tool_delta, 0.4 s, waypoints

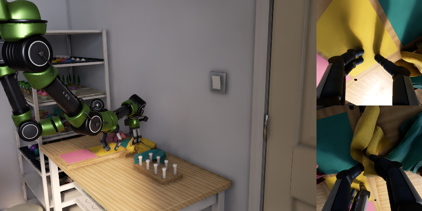R -137 542 1597, 6 100 4, 48 0 -88, 0, tips 0 -6 144, 12 8 146, -12 6 147. L -261 568 1583, 0 100 0, 99 0 -15, 24, tips 0 21 145, 12 -20 146, -12 -20 146. Base. Camera 1383, -1 21 98, 100 3 0

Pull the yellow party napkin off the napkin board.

R503497486501500500500t500531478i500474485m500475484 L500499515501500500512t500511503i500497502m500501501 B500500500
